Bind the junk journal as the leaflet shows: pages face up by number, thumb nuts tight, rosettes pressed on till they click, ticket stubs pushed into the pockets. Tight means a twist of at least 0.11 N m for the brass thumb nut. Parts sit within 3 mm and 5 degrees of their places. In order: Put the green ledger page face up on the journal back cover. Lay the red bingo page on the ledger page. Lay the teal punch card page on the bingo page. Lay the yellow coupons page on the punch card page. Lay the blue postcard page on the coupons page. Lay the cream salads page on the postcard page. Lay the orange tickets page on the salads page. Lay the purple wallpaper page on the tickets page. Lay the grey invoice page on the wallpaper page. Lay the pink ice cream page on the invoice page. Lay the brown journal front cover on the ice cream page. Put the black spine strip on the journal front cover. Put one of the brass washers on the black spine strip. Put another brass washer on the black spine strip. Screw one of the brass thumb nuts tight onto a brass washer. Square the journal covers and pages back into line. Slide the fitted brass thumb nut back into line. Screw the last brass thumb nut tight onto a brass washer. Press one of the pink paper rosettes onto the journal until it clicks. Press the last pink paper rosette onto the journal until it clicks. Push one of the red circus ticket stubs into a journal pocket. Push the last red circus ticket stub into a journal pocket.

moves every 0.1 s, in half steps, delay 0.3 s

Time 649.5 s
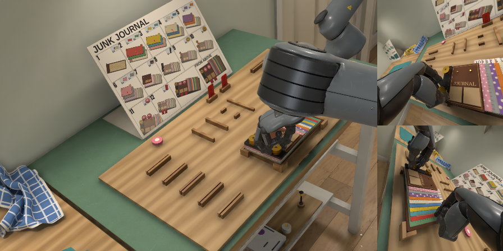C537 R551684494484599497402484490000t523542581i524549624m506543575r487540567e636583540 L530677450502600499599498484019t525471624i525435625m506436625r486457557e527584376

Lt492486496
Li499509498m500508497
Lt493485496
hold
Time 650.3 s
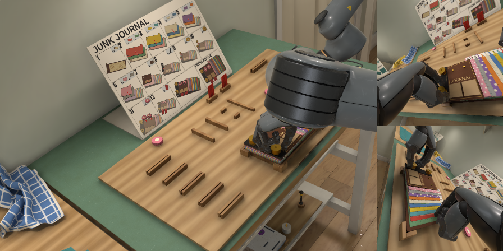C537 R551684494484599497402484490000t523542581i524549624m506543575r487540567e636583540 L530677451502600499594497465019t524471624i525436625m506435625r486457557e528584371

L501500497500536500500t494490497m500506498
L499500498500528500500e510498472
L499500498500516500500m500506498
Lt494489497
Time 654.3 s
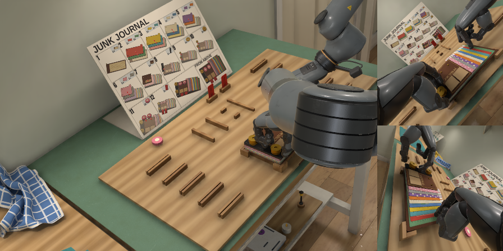C537 R551684494484599497402484490000t523542581i524549624m506543575r487540567e636583540 L529677451502600498562497421040t517481624i526425624m506425624r487460567e533586356

L498500501498418501500
L498500501499418503500e485496591
L498500501498422501500
L500500500498436501500
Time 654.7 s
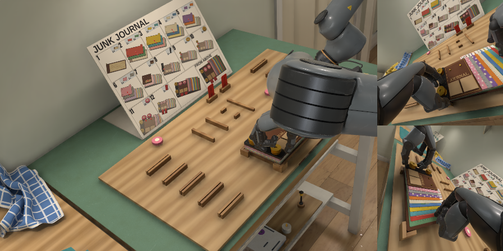C537 R551684494484599497402484490000t523542581i524549624m506543575r487540567e636583540 L530677450503600500595497468040t517481624i526425624m506425624r487460567e528584371

L500500500500452500500
L500500500500474500500
hold
hold
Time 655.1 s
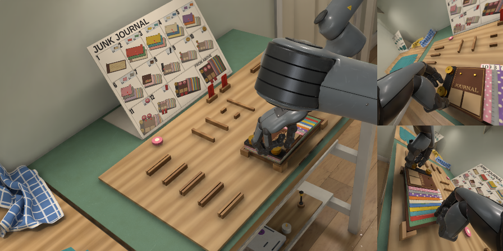C537 R551684494484599497402484490000t523542581i524549624m506543575r487540567e636583540 L530677450502600501599498516040t517481624i526425624m506425624r487460567e526585385

hold
Lt500493500i500505500m500505500
Lt500487500i499510500m500511500
Lt500487500i499511500m500512500
Lt500490500i499511500m500511500
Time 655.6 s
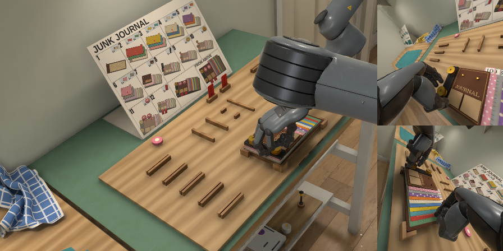C537 R551684494484599497402484490000t523542581i524549624m506543575r487540567e636583540 L530677450502600501598498519038t517480624i526426624m506426625r487460567e526585386

Lt501490497i500504499m500504498r500500499
Lt500496499i500502500m500503499r500501500
Lt500491498i500504499m500505498
Lt502476493i499512497m500512496r500500498
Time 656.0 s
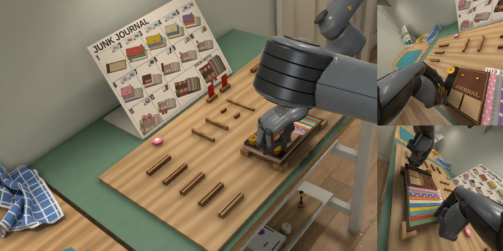C537 R551684494484599497402484490000t523542581i524549624m506543575r487540567e636583540 L530677450502600501598498519021t517473624i525435625m506435625r487460566e526585386

Lt504462484i498519493m500519491r500500497
Lt500494499i500505499m500506499r500499500
Lt501482495i499509498m500509497r500499500
Lt500495499i500503499m500503499r500500502
Lt501479494i499510497m500510496r500500499
Lt500494499i500504499m500504499r500500501
Lt501486496i499507498m500506497
L500502500500504500500t502473491i499513496m500513495r500500498
L500502500500512500500t504461483i498520493m500519491
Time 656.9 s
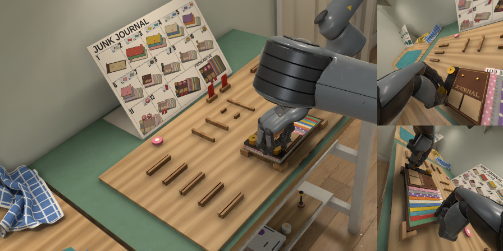C537 R551684494484599497402484490000t523542581i524549624m506543575r487540567e636583540 L530677451502600501598498519021t517473624i525436625m506435625r487460566e526585386

L500502500500522500500t504459481i498521492m500520490r500500497
L500500500500532500500r500500497
L500500500500538500500t503460481m500519491r500500497
L500500500500540500500r500500497
L501500502500536500500t501461482r500500497
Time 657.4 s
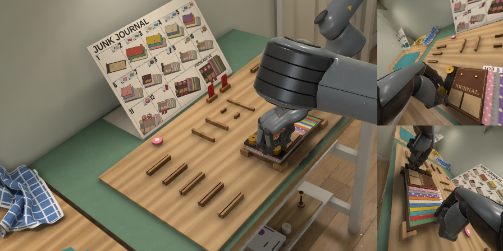C537 R551684494484599497402484490000t523542581i524549624m506543575r487540567e636583540 L530677450502600501600498508019t519471624i525435625m506436625r487460563e526585382

L501500502500528500500t499462483i498521492m500517492e504492478
L499500503500518500500t498464484i498521493r500499498
Lr500499498
Lt497465485m500516493
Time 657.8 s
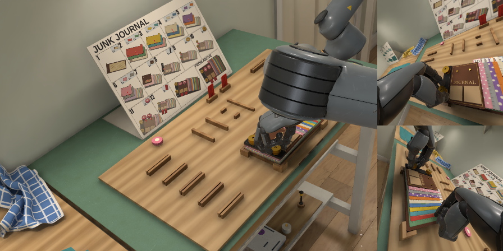C537 R551684494484599497402484490000t523542581i524549624m506543575r487540567e636583540 L530677450502600500598498482019t524471624i525434625m506437625r487459559e527584376

L501500504499502498500i498520493r500499499
Lt497466486m500515493
Lr500499499
L501502502502506499500t497467486
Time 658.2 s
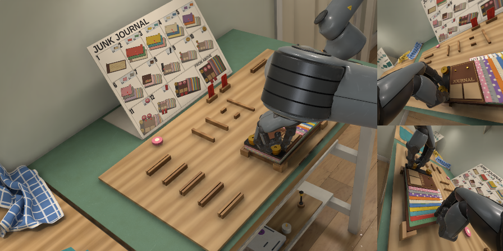C537 R551684494484599497402484490000t523542581i524549624m506543575r487540567e635583540 L530677450502600500597498477019t524471624i525434625m506437625r487458557e527583375

L501502502502516499500
L501502502500526500500
L502500503500538500500t497466486
L502500503500540500500m500516493
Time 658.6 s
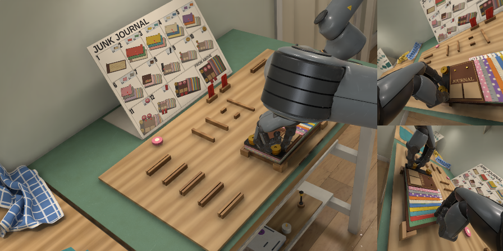C537 R551684494484599497402484490000t523542581i524549624m506543575r487540567e635583540 L530677450502600500596498473019t524471624i525434625m506437625r486457556e528584373

L502500503500534500500t496465485i498521493
L503500505502522499500t495466485
L503500505502510499500t495467486i498520493m500515493
hold
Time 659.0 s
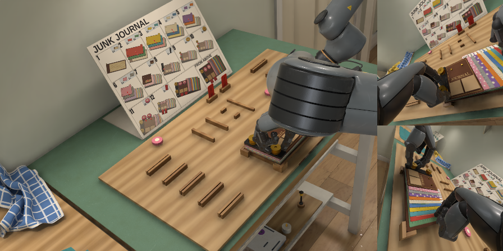C537 R551684494484599498402484490000t523542581i524549624m506543575r487540567e636583540 L529677450502600499586498448017t527469624i525434625m506438624r486457556e529584365

Lt495468487m500514494
Lt495469487i498519494
L503500505500506500500
L503500505500512500500
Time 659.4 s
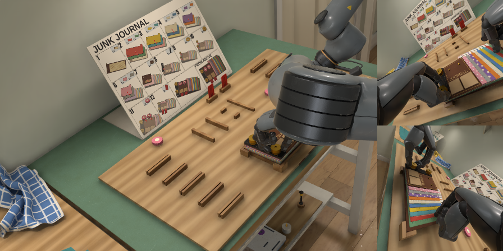C537 R551684494484599498402484490000t523542581i524549624m506543575r487540567e636583540 L529677450502600499583498445017t526469624i525435625m506437625r486457556e530584364

L502500503501520497500t495469488i499518494
Ri500501500 L502500503501528497500t492495499i500505499m500502499r500502511
L502500503500530500500t493485495i499510497m500507497r500502509
L502500503500526500500t494475491i499515495m500511495r500501504
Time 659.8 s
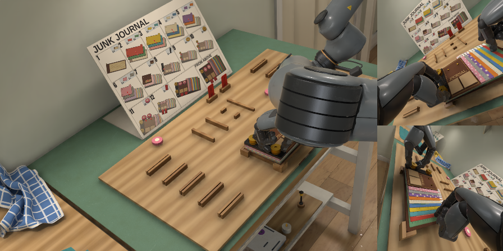C537 R551684494484599498402484490000t523542581i524549624m506543575r487540567e636583540 L529677450502600499579498438017t526469624i525435625m506437625r486457556e530585361

L501500502500516500500t496470488i499517494m500514494r500500497
Ri500501500 Lt496467486i498519493m500515493r500500497
Lr500500497
Lt496466486r500500497
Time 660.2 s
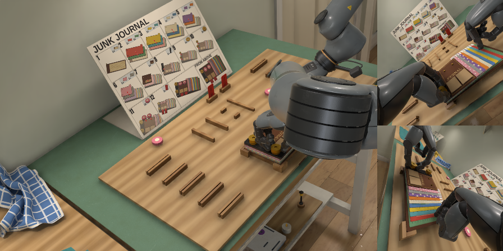C537 R551684494484599497402484490000t523542581i524549624m506543575r487540567e636583540 L529677451501600499567498426017t525470624i525435625m506437624r487459563e532585357

Lm500516493
Lt496470488i499516494m500513494r500500499
Ri500502500 Lt494486494i500506497m500504497r500500503
Lt492505499i501494499m500492499r500501506
L500500500t492512500i501490500m500489500r500500507
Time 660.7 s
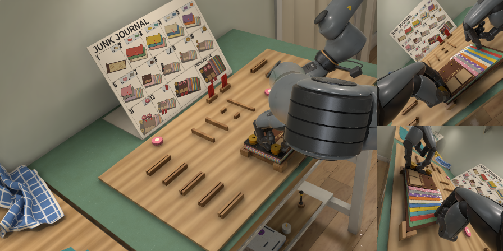C537 R551684494484599497402484490000t523542581i524549624m506543575r487540567e636583540 L529677451501600499567498425016t525469624i525436625m506437625r487459559e532585357

Lm500490501r500500505
hold
hold
hold
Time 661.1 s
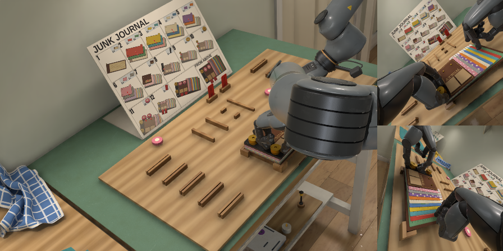C537 R551684494484599497402484490000t523542581i524549624m506543575r487540567e636583540 L529677451501600499566498425034t518478624i526427625m506427624r487460566e532585357

hold
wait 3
L500500500500482500500
L500500500499458498500e490492538
L498502501499432498500
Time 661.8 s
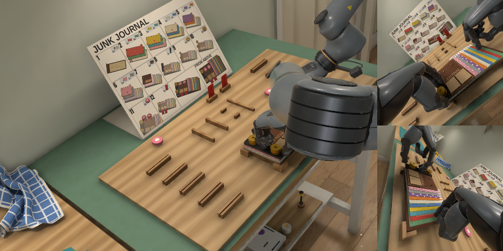C537 R551684494484599497402484490000t523542581i524549624m506543575r487540567e635583540 L529677451501600499566498425039t517481624i526426625m506426625r487460566e532585357

L497500502500414500500
L497500502501406502500e480496601
L500500500498404501500
L499500498498404501500
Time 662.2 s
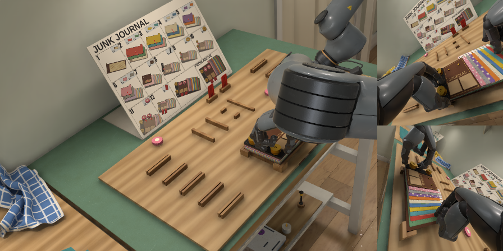C537 R551684494484599497402484490000t523542581i524549624m506543575r487540567e636583540 L529677451503600500593497463039t517481624i526426625m506426625r487460567e528584370

L499500498500402500500
L497502499500402500500e494522569
L498502501497404499500
L500502500497406499500
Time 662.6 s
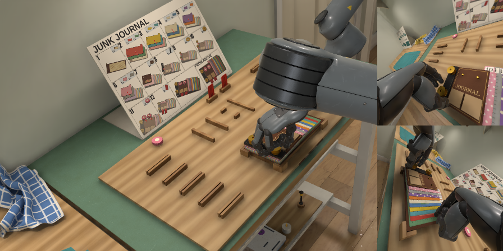C537 R551684494484599497402484490000t523542581i524549624m506543575r487540567e636583540 L530677450502600502594497534039t517481624i526426625m506426625r487460567e525587388

L501502497500406500500
L499500498502404499500
L499500498500404500500
L499500498500406500500e493526497
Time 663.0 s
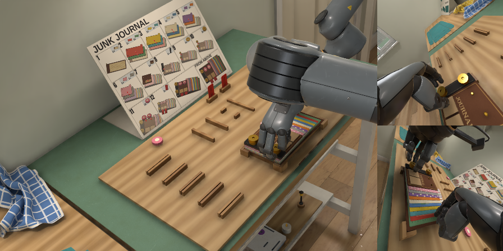C537 R551684494484599497402484490000t523542581i524549624m506543575r487540567e636583540 L531678451500600502548498588039t517481624i526426625m506426625r487460567e524593398

L499500498500410500500
L499502498502424499500
L499502498502446499500
L501500497500472500500
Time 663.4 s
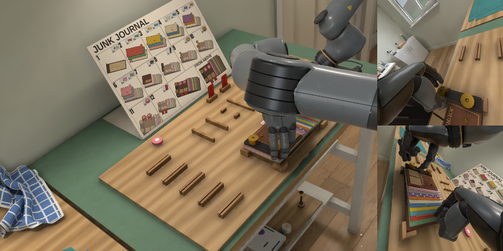C537 R551684494484599497402484490000t523542581i524549624m506543575r487540567e636583540 L531677451498600502479498598039t517481624i526426625m506426625r487460567e523599397

L500500500
hold
hold
Lt500496500i500504500m500503500
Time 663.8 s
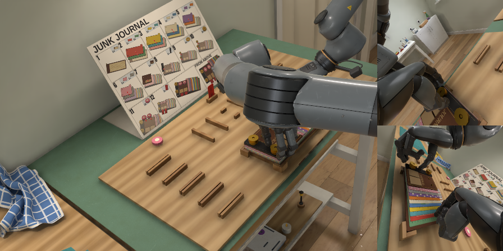C537 R551684494484599497402484490000t523542581i524549624m506543575r487540567e636583540 L531677451498600502455497589039t517481624i526426625m506426625r487460567e522601395

L500500500t500490500i499509500m500508500
Lt500488500i499512500m500512500
Lt500495499i500503499m500502499
Lt501487496i500506498m500505498r500500498
Lt500495499i500503500m500504500r500500501
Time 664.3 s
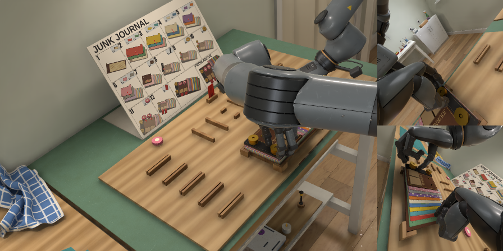C537 R551684494484599497402484490000t523542581i524549624m506543575r487540567e636583540 L531678451498600502455497589028t517475624i525431625m506431625r487460567e522601395

Lt500491498i500505500m500505500r500500499
Lt501482495i499509498m500508498r500500498
Lt500497500i500502500m500502500r500500501
Lt500494499i500503499m500503499r500500501
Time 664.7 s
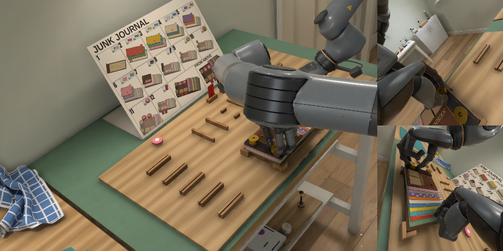C537 R551684494484599497402484490000t523542581i524549624m506543575r487540567e636583540 L531677452498600502455498589021t517473624i525436625m506435624r487460566e522601395

Lt501484496i499508498m500507497r500500499
Lt500496499i500502499m500501499r500500501
Lt501487497i499506498m500506498r500500499
Lt502478493i499511496m500510496r500500498
L500500500500508500500t503471490i499514495m500513495
L500500500500518500500t503472490r500500497
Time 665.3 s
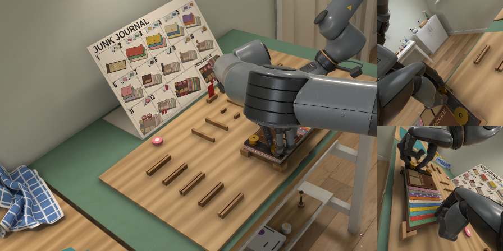C537 R551684494484599497402484490000t523542581i524549624m506543575r487540567e636583540 L531677451498600502455497589021t517473624i525437625m506435625r487460566e522601395

L500500500500528500500r500500497
L500500500500536500500
L500500500500548500500r500500497
Ri500501500 L498500501500556500500e507480514
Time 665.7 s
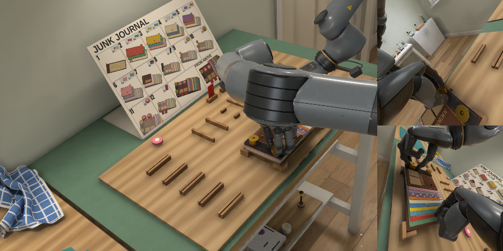C537 R551684494484599497402484490000t523542581i524549625m506543575r487540567e636583540 L531678451499600502470497595019t519472624i525437624m506436624r487460562e522601396

L497500499500560500500r500499497
L497500499500560500500t497473490
L496500501500560500500r500499498
Ri500500499 L497500502500562500500r500499499
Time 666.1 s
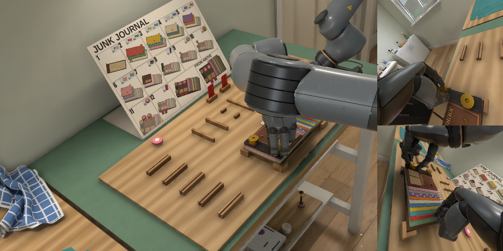C537 R551684494484599497402484490000t523542581i524549625m506543575r487540567e636583540 L531678451500600503505497600018t525472624i525436625m506439624r487460559e523597398

Ri500501500 L497500502500562500500r500499499
L495500503500562500500t491474491r500499499
L493500505501562502500
L493500505501560502500t484500501i500503500m500497502r500502510e506474484
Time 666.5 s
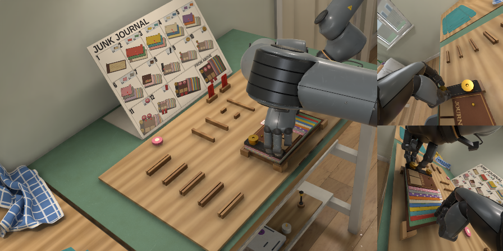C537 R551684494484599497402484490000t523542581i524549625m506543575r487540567e636583540 L531678450501600502552497585015t532470623i525435625m506441623r487458557e524594398

L492498506501554502500t484495500i500504499m500499501
L491500508500544500500t485486496i499509497m500503499r500501505
L491500508502534499500t484497500i500504499m500497501r500500503
L493500507502526499500t485491498i499508498m500501500r500500499
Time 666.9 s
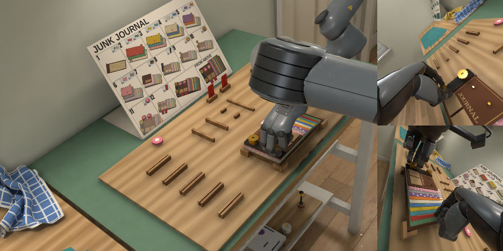C537 R551684494484599498402484490000t523542581i524549625m506543575r487540567e635583540 L531678449501600501581498558014t533469623i525434625m506443623r487460565e525589394

Lt488484495i499511497m500504498r500500497
Ri500501500 Lr500500497
Lt488485495i499510497r500500497
Lr500500497
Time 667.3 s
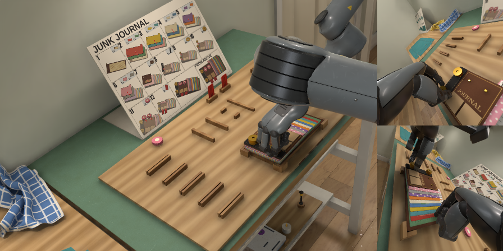C537 R551684494484599497402484490000t523542581i524549624m506543575r487540567e636583540 L530677450502600501589498546016t531470624i525435625m506441624r487460564e525588391

Lt491485496i499509498
Lt491491498i500504499m500500499r500499500
Lt489503500i500496500m500491501r500500504
Lt488511500i501490500m500485501r500500506
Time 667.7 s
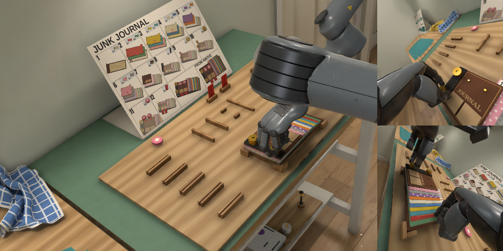C537 R551684494484599497402484490000t523542581i524549624m506543575r487540567e636583540 L530678450502600501589498546017t530470624i525435625m506440624r487460560e525588392

Lt488512500i501490500
L498500501500502500500t493509500r500500503
Lm500497500
hold
hold
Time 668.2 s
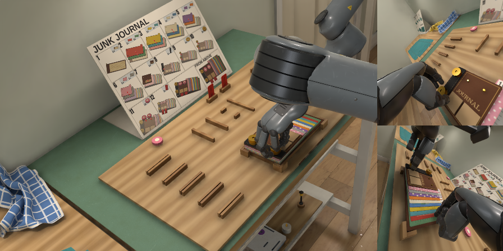C537 R551684494484599497402484490000t523542581i524549624m506543575r487540567e636583540 L530677450502600501589498545038t518480624i526426625m506426625r487460566e525588392

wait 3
R498498501 L500498500
R498494501 L500494500
R500486500i500499499 L500486500
R500478500 L500478500
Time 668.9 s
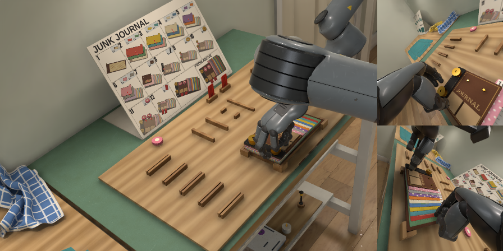C537 R551684494484599497402484490000t523542581i524549625m506543575r487540567e636583540 L530677450502600501589498545042t517482624i526424625m506424625r487460567e525588392

R498472504500504500500 L497470502
R495472511500508500500 L489468505500502500500m500499500
R494478519499512498500 L474472511500506500500
R488484525499518496500 L459478518500510500500t500501500i500499500m500499500
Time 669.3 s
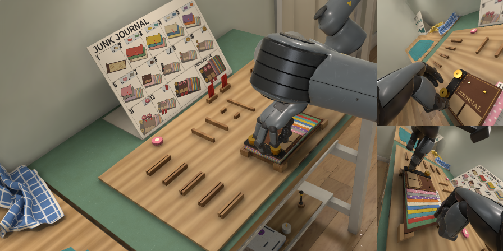C537 R550679495484599498402484492000t524543581i523547624m506543575r487540567e637580539 L529672451502600501589498545042t517482624i526424625m506424625r487460567e526586390

R485494532499524496500 L442488525500512500500m500499500
R484502537498528494500 L428496530500516500500t500502500i500498500m500498500
R482504541498530494500e487498495 L417502535500518500500
R482504541499530496500 L412506538503520501500t500502500i500498500
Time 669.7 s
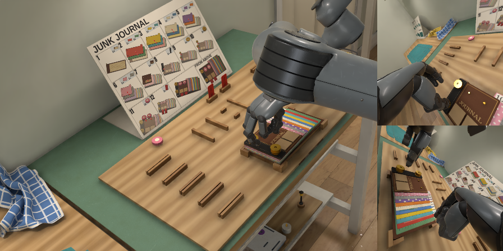C537 R548676500486599499401486504000t524543581i523547624m506543575r487540567e638577537 L521668454502600501592498539043t517483624i526423625m506423625r487460567e526584387

R484504540499530496500 L411508539503520501500t500502500i500498500m500499500e494512509
R484502540498530494500 L411508539501520502500t500502500m500499500
R483504543498530494500 L412508538501522502500t500502500i500498500m500498500
R483506543499532496500 L412508538501522502500t500502500
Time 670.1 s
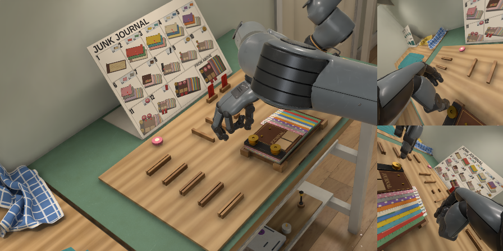C537 R545677509490600500404490527000t524543581i523547624m506543575r487540567e635577537 L502669462503600501597497525047t517485624i526421625m506421625r487460567e525587388

R482504541499532496500 L411506539501520502500t500502500i500498500m500498500
R482502541498530497500 L411508539501520502500t500502500i500498500m500498500
R484502540498528497500 L411508539503522501500t500502500i500498500m500498500
R484504537499526496500 L411508539503522501500t500502500i500498500m500498500
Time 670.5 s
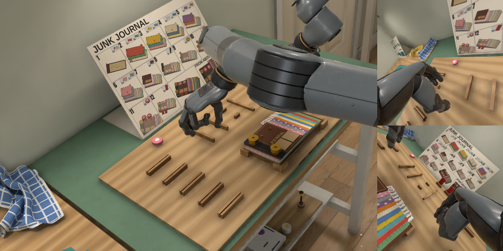C537 R541678518494600500413495549000t524543581i523547624m506543575r487540567e631578536 L483670471503600500599497510051t517487624i527420625m506419625r487460567e524592393

R486504529499522496500 L416510536501518502500t500502500
R490502521499518496500 L425512532501516502500t500502500i500498500m500498500
R494500516499512498500 L440516529501514502500
R498500511500508500500 L454522522501512502500
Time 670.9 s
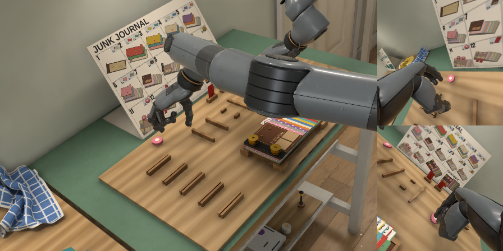C537 R538679526497600500424498565000t524543581i523547624m506543575r487540567e626580536 L463672479503600499600497495055t517489624i527417625m506417625r487460567e523601400

R499500506 L473524514503508501500
L486522507
L495516503
L499510503501500502500
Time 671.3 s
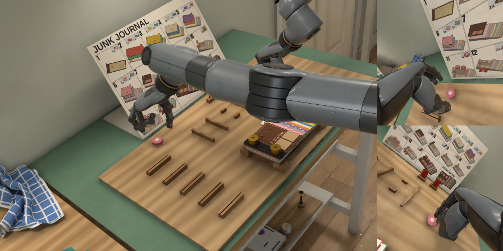C537 R537679529498600499428499570000t524543581i523547624m506543575r487540567e625580535 L453676483503600499599497486058t517490624i527416625m506416625r487460567e524609408

hold
hold
hold
hold
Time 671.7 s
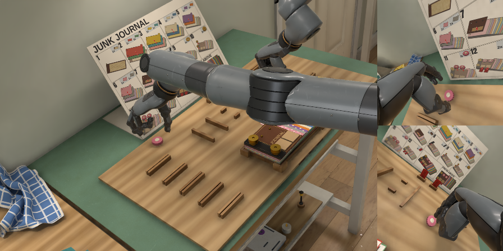C537 R537679529498600500428499570000t524543581i523547624m506543575r487540567e625580535 L452679484503600500599497486058t517490624i527416625m506416625r487460567e524611409

Rt500502506i501510503m500500504
Rt498494526i502525505m500506522
Rt495471541i504544503m500529543
Rt494447534i505549498m500552543
Rt496452517m500552526
Rt498470501i502520495m500538507
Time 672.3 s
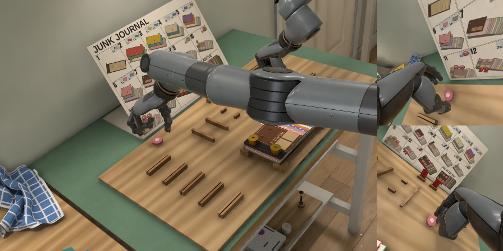C537 R537679529498600500428499570000t523542597i525561628m506545589r487540567e625580535 L452679484503600500599497486058t517490624i527416625m506416625r487460567e524611409

Rt499488497m500518500
hold
hold
Rt500499500
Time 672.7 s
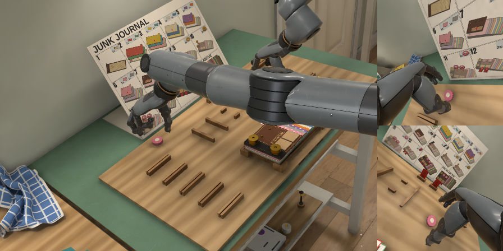C537 R537679529498600500428499570095t517491623i529602625m506602625r487540567e625580535 L452679484503600500599497486058t517490624i527416625m506416625r487460567e524611409

hold
hold
hold
Rt500501501i500503499m500499500 L500502500i500501500m500501500
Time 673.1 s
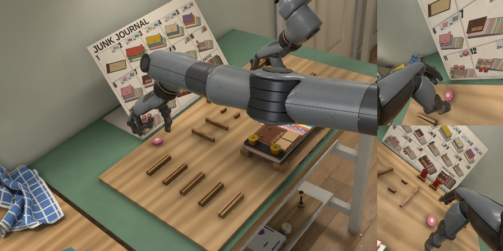C537 R537679529498600500428499570096t517487622i529602625m506607625r487540567e625580535 L452679484503600500599497486058t517490624i527416625m506416625r487460567e524611409

R502502499t500503501i500499500m500498500 L500506500t500498500i500502500m500502500
R499506498t500505502i500498500m500496500 L500510500t501494500m500503500r500500499
R499510498t500507502i500497500m500493500 L500514500t500498500r500501500
R500510500t500505501i500499499m500490500 L500520500t500498500i500501500r500501500
R500512500t500507500i500498498m500494500e492500496 L500522500t500491499i500506499m500506499r500500498
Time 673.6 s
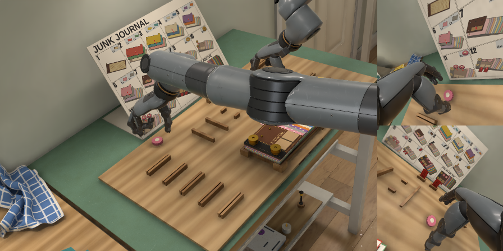C537 R537679529498600500428499570096t517489622i528601625m506605625r487540567e625580535 L452680484503600500599497486056t517490624i527417625m506417625r487460567e524611409

R502512499t500511500i500495498m500492500 L500522500t500501500i500500499m500501500r500499500
R502512499t500511500m500489500 L502520499t500491499i500505500m500505499r500499499
R502514499t500511500i499493499m500488500 L502516499t500502500i500500501m500499500r500500501
R500514500t500510500i499490500m500488500 L503514501r500500501
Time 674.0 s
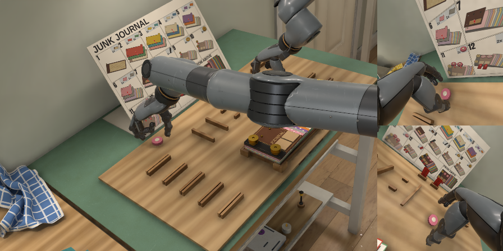C537 R537682529498600499428499570081t517497624i528594626m506596625r487540567e623581535 L452684484503600500599497486045t517483624i526421624m506421624r487460565e524614410

R499514498t500501500i500499500m500499500 L500510500t500504500
R499516498t500507499i500496500m500497499r500500498 L500504500
R500514500t500502500i500496500m500497500r500501500 L500500500
R500512500t500503500i500495500
